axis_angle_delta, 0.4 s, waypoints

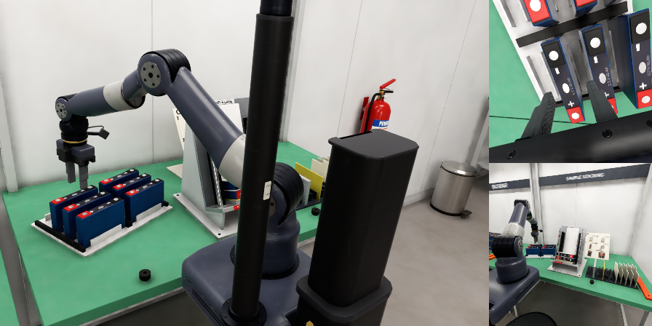R 602 269 150, 1 2 -100, -94 -35 -2, 44. Base. Camera -506 548 704, 71 -58 -40, -60 -80 8

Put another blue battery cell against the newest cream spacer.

position: 0.7 1.2 -0.5; rotation: -0.74 0.63 0.23 1.4
